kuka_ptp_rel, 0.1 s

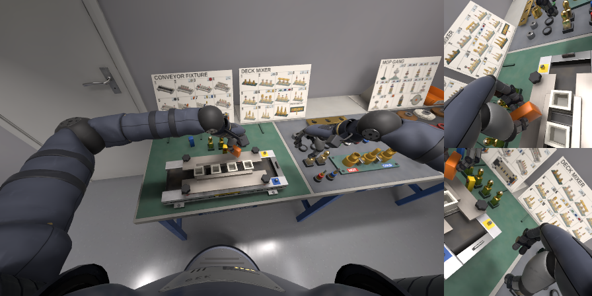R joints 85 81 -90 121 75 -51 19, 478 -310 172, -1 -1 -100, 91 42 -1, 42, tips 15 18 124, 24 75 125, 6 75 126, -9 40 66, -22 39 59. L joints 80 23 -87 106 56 -64 46, 504 -50 153, 0 0 -100, -74 67 0, 12, tips 15 -33 124, 24 -60 125, 6 -60 125, -10 -43 56, -22 -41 51. Torso joints 697. Base. Head 0 50. Camera 127 0 601, 64 0 -77, 0 -100 0

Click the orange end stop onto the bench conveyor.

R: GRIP(42.6)
L: PTP_REL {A1 0.01, A2 -3.21, A3 0.09, A4 -3.30, A5 2.46, A6 1.65, A7 -4.96}
L: GRIP(0.0)
